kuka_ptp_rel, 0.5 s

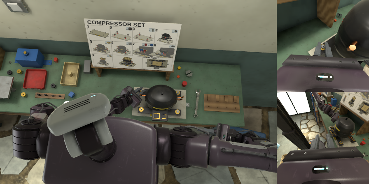R joints 22 110 -97 107 6 67 -157, 175 -368 250, 19 90 -40, 98 -21 0, 24. L joints 26 21 -91 78 21 -19 -137, 435 -101 56, 62 -58 -53, -68 -73 1, 12. Torso joints 942. Base. Camera -10 -103 1339, 32 2 -95, 5 -100 0

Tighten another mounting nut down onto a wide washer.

R: PTP_REL {A1 0.04, A2 -0.07, A3 0.03, A4 -0.11, A5 -0.03, A6 0.05, A7 0.06}
L: PTP_REL {A1 3.68, A2 2.16, A3 -0.82, A4 -0.35, A5 -7.47, A6 6.58, A7 1.18}
L: GRIP(0.0)
